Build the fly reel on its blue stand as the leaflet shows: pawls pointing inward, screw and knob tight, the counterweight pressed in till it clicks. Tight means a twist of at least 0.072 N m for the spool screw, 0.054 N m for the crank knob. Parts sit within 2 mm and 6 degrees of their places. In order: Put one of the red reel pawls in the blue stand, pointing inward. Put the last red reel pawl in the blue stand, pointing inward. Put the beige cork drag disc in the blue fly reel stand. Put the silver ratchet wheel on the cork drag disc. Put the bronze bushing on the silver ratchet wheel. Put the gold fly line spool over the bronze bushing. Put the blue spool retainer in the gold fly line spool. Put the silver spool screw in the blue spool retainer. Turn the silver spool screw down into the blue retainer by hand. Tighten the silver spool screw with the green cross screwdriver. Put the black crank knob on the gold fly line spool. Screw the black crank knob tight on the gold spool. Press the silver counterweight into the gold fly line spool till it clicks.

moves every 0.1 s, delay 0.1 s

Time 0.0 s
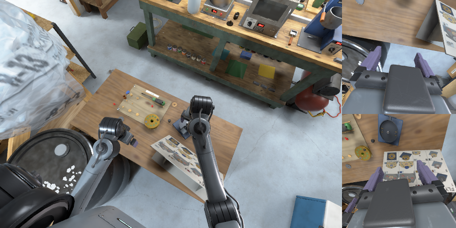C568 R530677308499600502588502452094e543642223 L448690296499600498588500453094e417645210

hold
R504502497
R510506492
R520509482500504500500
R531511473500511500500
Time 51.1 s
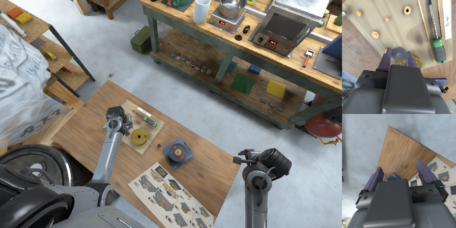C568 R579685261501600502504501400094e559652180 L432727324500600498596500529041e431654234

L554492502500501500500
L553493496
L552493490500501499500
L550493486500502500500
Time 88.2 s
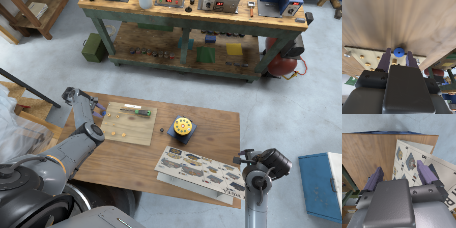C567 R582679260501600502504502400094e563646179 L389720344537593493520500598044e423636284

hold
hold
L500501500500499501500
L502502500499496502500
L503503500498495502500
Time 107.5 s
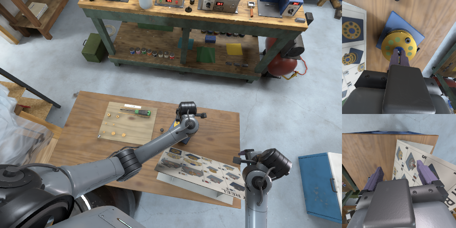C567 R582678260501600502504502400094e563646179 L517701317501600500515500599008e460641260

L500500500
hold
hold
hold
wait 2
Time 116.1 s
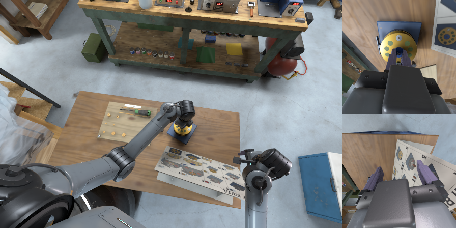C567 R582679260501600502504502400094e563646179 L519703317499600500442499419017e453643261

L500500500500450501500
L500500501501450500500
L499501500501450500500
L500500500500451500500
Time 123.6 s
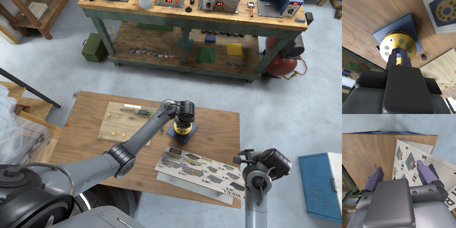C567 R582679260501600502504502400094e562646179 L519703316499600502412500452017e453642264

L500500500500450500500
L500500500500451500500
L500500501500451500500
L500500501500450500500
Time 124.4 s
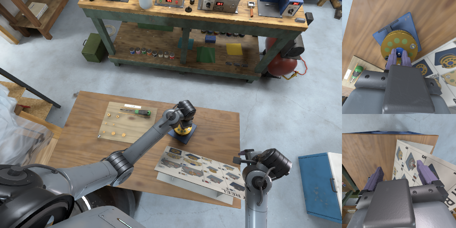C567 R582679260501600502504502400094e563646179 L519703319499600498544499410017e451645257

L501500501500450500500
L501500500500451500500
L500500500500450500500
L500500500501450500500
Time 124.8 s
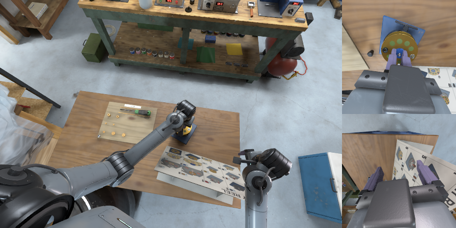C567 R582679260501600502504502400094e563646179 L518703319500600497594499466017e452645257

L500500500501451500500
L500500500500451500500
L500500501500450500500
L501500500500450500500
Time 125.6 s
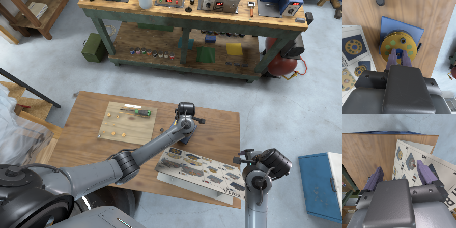C567 R582679260501600502504502400094e563646179 L516703318502600500537500593017e457643258

L500500499500470500500
L500500500500489500500
hold
hold
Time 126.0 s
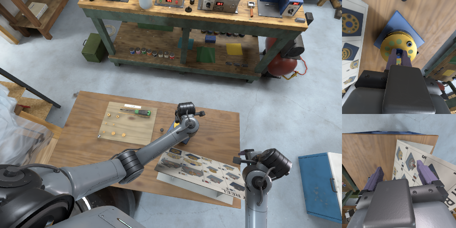C567 R582679260501600502504502400094e563646179 L516703317502600500500500600017e461641259

L500500500500501500483
hold
hold
hold
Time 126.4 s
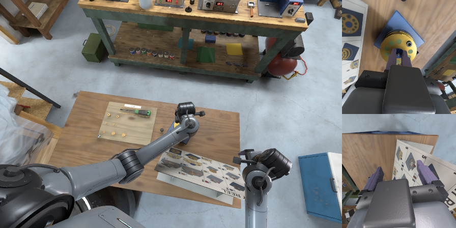C567 R582679260501600502504502400094e563646179 L516703317502600500501500600013e461641259

hold
hold
L500500501500502500500
L500500501500519500500
L500500501500539500500
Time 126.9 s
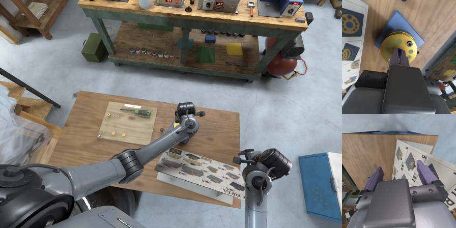C567 R582679260501600502504501400094e562646179 L516703317502600500502500600008e461641259

L500500501500549500500
L500500501501551500500
L500500501501551500500
L500500501501551500500
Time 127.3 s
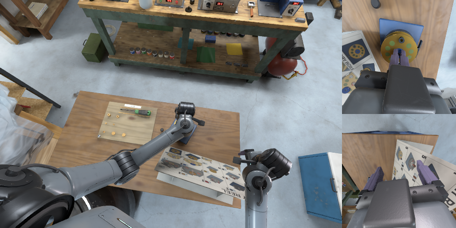C567 R582679260501600502504502400094e563646179 L516703318502600499563500577008e456643258

L500500501500551500500
L500500500500551500500
L500500500501551500500
L500500500501551500500
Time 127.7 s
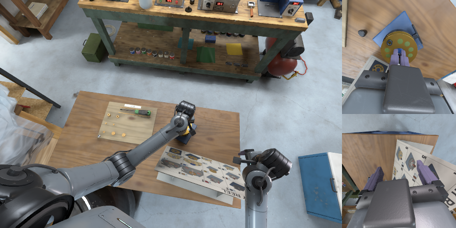C567 R582679260501600502504502400094e563646179 L517703319501600498599500512008e453644257

L500500500500550500500
L500500500500550500500
L500500500500550500500
L500500500500550500500
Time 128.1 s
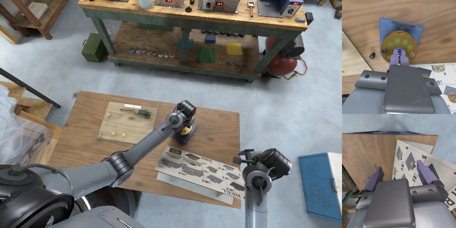C567 R582678260501600502504502400094e563646179 L519703319499600498579499439008e451645257

L499499499501550500500
L499499499501550500500
L499499499500550501500
L499499500500550501500
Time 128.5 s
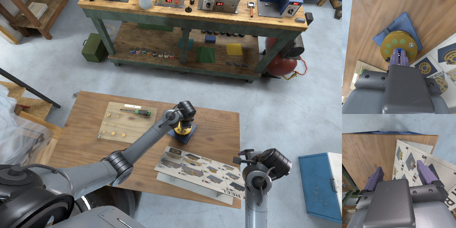C567 R582678260501600502504502400094e562646179 L519703318499600500514500401008e451645257

L499499500500550501500
L499499500500549501500
L499499500500550500500
L499499500500550500500
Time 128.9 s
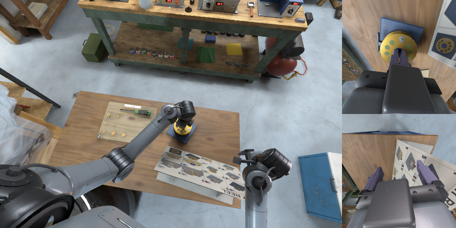C567 R582678260501600502504502400094e563646179 L520703317498600501442500419008e452644261

L499499501500550501500
L499499501500547501500
L499499501500530500500
L499499501501511500500
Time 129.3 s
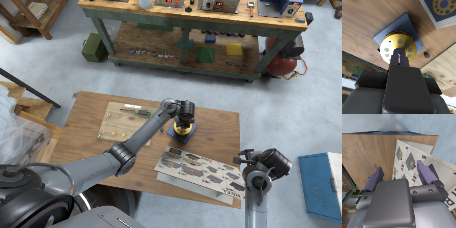C567 R583678260501600502504502400094e562646179 L519703316499600501402500481008e454642266

hold
hold
L499499501500499500514
L499499501500499500509
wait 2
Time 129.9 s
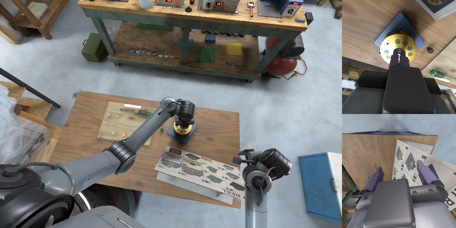C567 R582678260501600502504501400094e562646179 L519703316500600502400500492008e454641267

hold
hold
L501500499500497500500
L500500500500480500500
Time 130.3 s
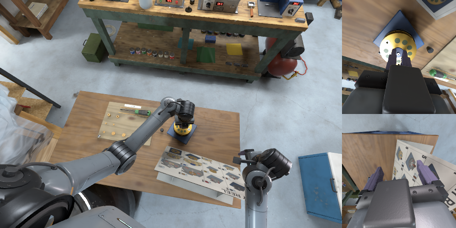C567 R582679260501600502504502400094e562646179 L518703316500600502400500491017e454641267

L500500500500461500500
L500500500500452500500
L500500500500450500500
L500499501500450500500
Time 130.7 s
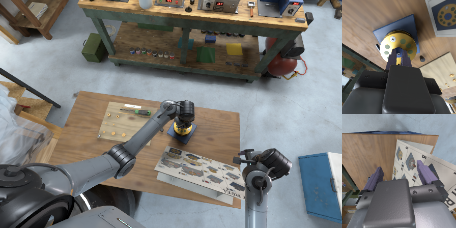C567 R582679260501600502504502400094e563646179 L519703317499600501417500445017e453643263

L500500500500450500500
L500500500500450500500
L499500500500450500500
L499500500500451500500
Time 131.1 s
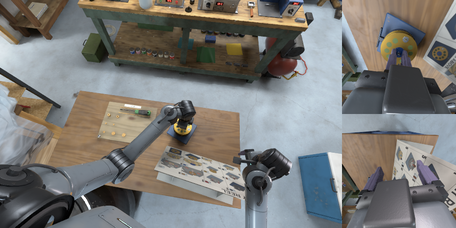C567 R582679260501600502504502400094e562646179 L519703318498600500479499402017e452644259

L500500501500451500500
L500500501501450501500
L500500500500450501500
L500500499500451500500
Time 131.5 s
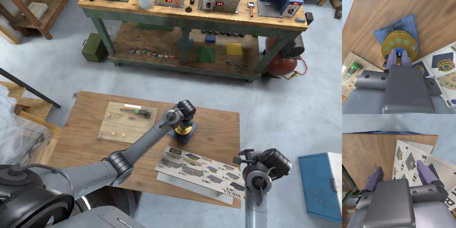C567 R582679260501600502504502400094e563646179 L519703319499600499553500415017e451645257

L500500499500451500500
L500500500500450500500
L500500501500450500500
L500500501500450500500
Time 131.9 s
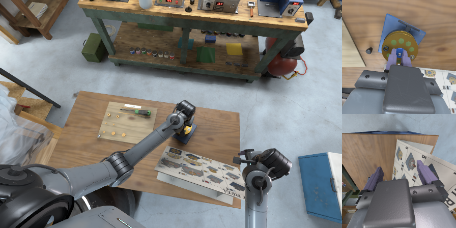C567 R582679260501600502504502400094e563646179 L517703319500600498597500476017e452645257

L500500500501451500500
L501500500501451501500
L501500500500450500500
L501500500500450500500
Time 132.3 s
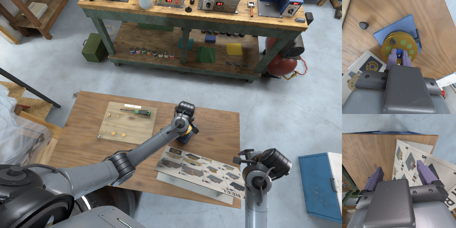C567 R582679260501600502504501400094e563646179 L516703319501600499587500550017e454644257

L500500499500451500500
L500500500500451500500
L499500501500452500500
L500500500500469500500
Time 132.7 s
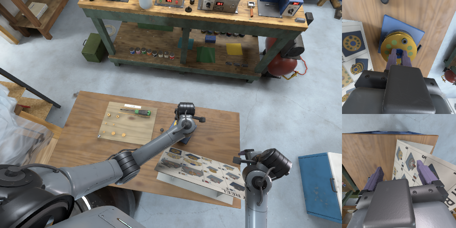C567 R582679260501600502504502400094e563646179 L516703318502600500528499596017e459642258

hold
L500500500500499501500
hold
hold
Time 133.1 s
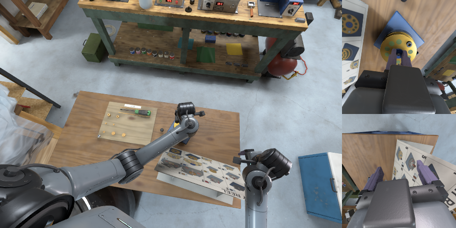C567 R582679260501600502504502400094e563646179 L516703317502600501500499600017e461641259

L500500500500501500483
hold
hold
hold
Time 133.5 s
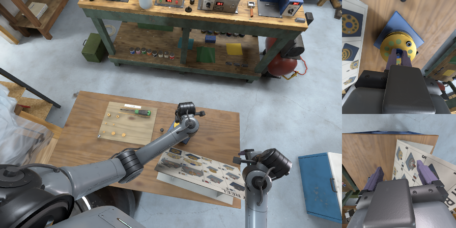C567 R582679260501600502504502400094e563646179 L516703317502600501501499600017e461641259

hold
hold
L500500501500502500500
L500500502500519500500
L500500502500539500500
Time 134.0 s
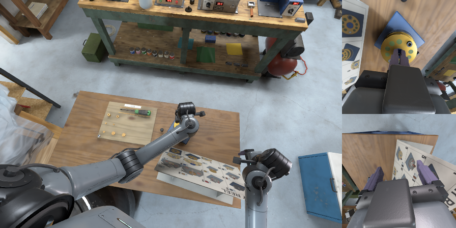C567 R582679260501600502504501400094e563646179 L516703317502600500502500600008e461641259

L500500501500548500500
L501500501501550500500
L501500501501551500500
L501500500500551500500
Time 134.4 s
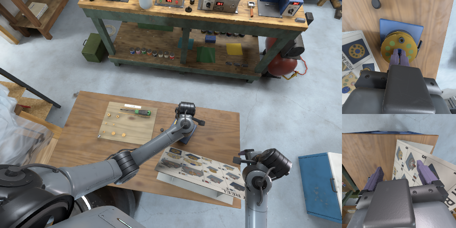C567 R582679260501600502504502400094e563646179 L516703318501600499563500578008e456643258

L501500500500551500500
L501500500500551500500
L500500499500550500500
L500500499500549500500
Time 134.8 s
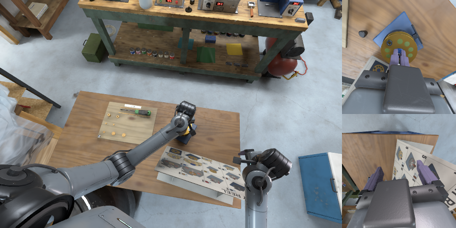C567 R582679260501600502504502400094e563646179 L517703319500600498599500510008e453644257

L500500498500549500500
L500500498500550500500
L499500498499550500500
L499500498499550501500
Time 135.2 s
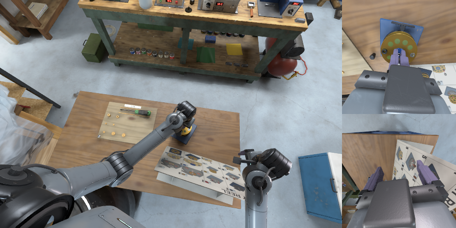C568 R580679254501600502504502400094e561646174 L517704313499600499579500439008e449646251

L499500498500549501500
L498500498500549501500
L498500498500550501500
L498500498499550501500
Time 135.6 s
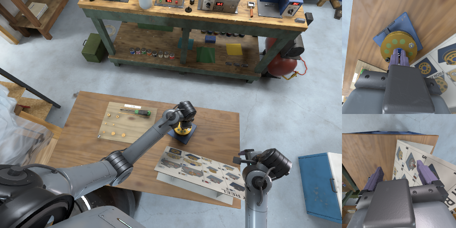C568 R581679254501600502504502400094e561646174 L518704312499600500515501401008e449646252

L497500499499550501500
L497500499500549501500
L497500499500549501500
L497500500500550501500
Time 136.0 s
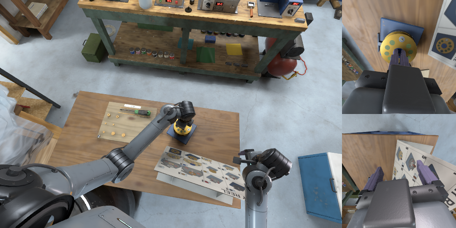C567 R583678260501600502504502400094e562646179 L520703317499600501442501419008e452644260

L497500500500550501500
L497500500500547501500
L497500500500530501500
L497500501500511501500
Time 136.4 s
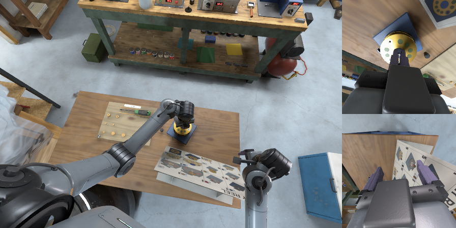C567 R583678260501600502504502400094e562646179 L519703316501600502402501481008e453642265

hold
hold
L499500500500500500500
hold
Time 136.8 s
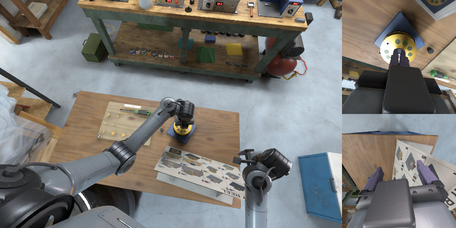C567 R583678260501600502504502400094e562646179 L518703316501600502400501492008e453642266

hold
hold
L500500500500500500500
hold
hold
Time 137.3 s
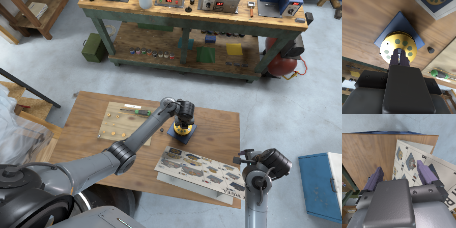C567 R582679260501600502504502400094e562646179 L519703316501600502400501494008e453642266

hold
hold
L500500500500500500515
L500500500500500500509
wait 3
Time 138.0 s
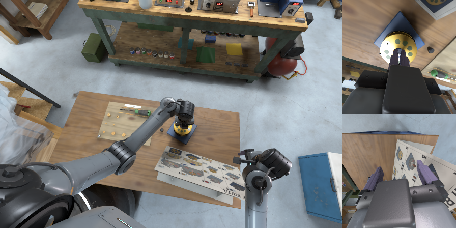C567 R582679260501600502504502400094e562646179 L519703316501600502400501493016e453642266

hold
L499500500500486501500
L498500501500465501500
L499500500500453501500
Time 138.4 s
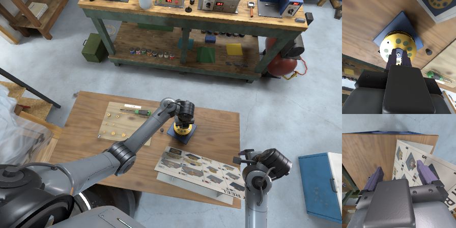C567 R582679260501600502504502400094e562646179 L518703316500600502403500477017e453642266

L499500500500450500500
L500500500500450500500
L500500500500451500500
L501499500501451500500
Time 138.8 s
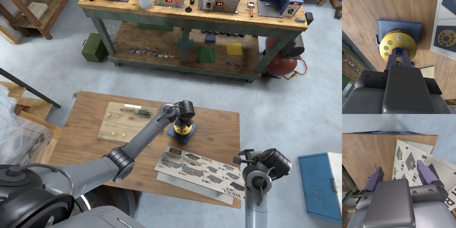C567 R582679260501600502504502400094e563646179 L519703317498600500446500416017e452644261

L500500501501450500500
L500501500500450500500
L500500500500451500500
L501499500500451500500
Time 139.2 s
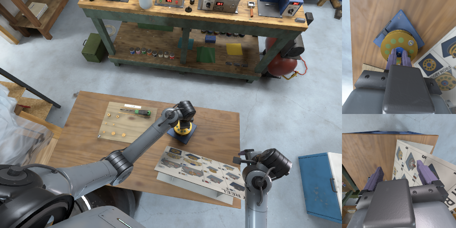C567 R582679260501600502504502400094e563646179 L519703318498600499519500402017e451645258

L500500500500450500500
L500501500500450500500
L500500500500450500500
L500500500500451500500
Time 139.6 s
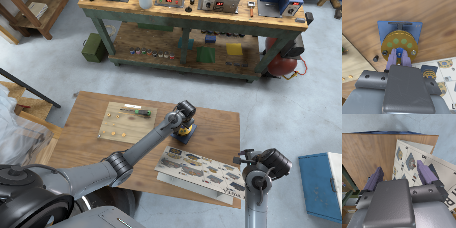C567 R582679260501600502504502400094e563646179 L518703319499600498582500443017e451645257

L500500500500451500500
L500500500500450501500
L500500500500450501500
L500499500500450500500
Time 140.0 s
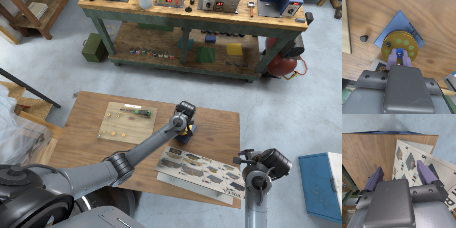C567 R582679260501600502504502400094e563646179 L517703319500600498599500516017e452644257

L500500500500451500500
L500500500500451500500
L501500500500450500500
L500500500500450501500
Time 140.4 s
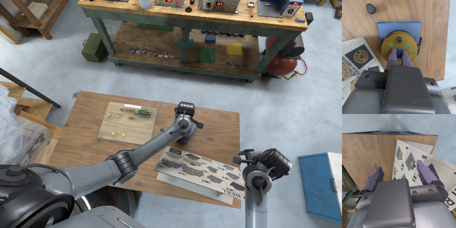C567 R582679260501600502504502400094e563646179 L516703318502600498560500580017e455643258

L500500500500451501500
L500500500500462500500
L500500500500482500500
hold
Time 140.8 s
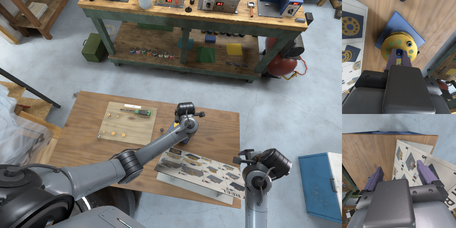C567 R582679260501600502504502400094e562646179 L516703317502600500501500600017e461641258

hold
hold
L500500500500500500483
hold
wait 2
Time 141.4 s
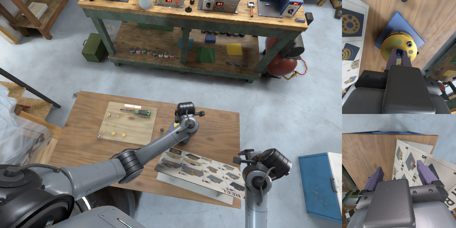C567 R582679260501600502504502400094e563646179 L516703317502600500500500600017e461641259

hold
hold
L500500500500512500500
L500500501500532500500
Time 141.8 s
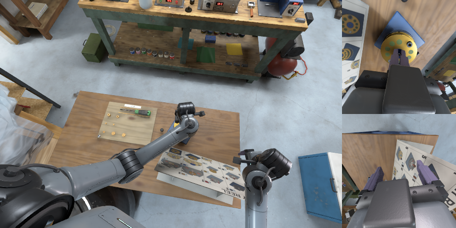C567 R582679260501600502504502400094e563646179 L516703317502600500503500600008e461641259

L500500501501546500500
L500500500501550500500
L500500500500550500500
L500500500500551500500
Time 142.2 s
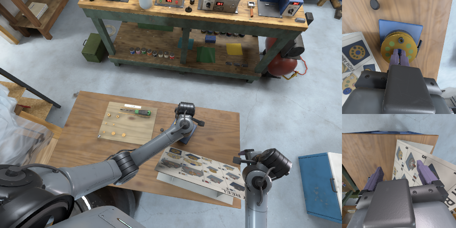C567 R582679260501600502504502400094e563646179 L516703318502600499565500576008e456643258

L500500501500551500500
L500500501500550501500
L500500501501550500500
L500500501501551500500
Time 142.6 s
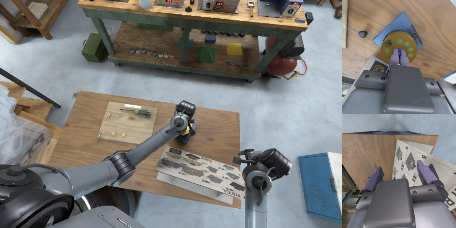C567 R582679260501600502504502400094e562646179 L517703319500600498600500510008e453644257

L500500500500551500500
L500500500500550500500
L500500500500550500500
L500500500501551500500
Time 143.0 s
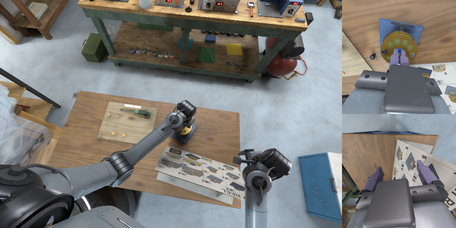C567 R582679260501600502504502400094e563646179 L519703319499600498578499438008e451645257

L500500500501551500500
L500500500500550501500
L500500500500550501500
L500500500500550500500
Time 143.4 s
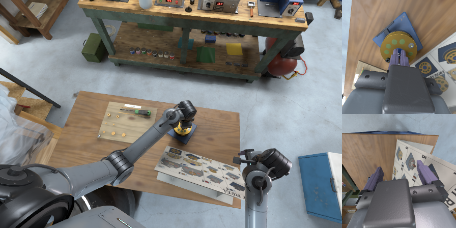C567 R582678260501600502504502400094e563646179 L520703318498600499512500401008e451644258

L499500500500550500500
L499500501500550500500
L500500501500549500500
L500500501501549500500
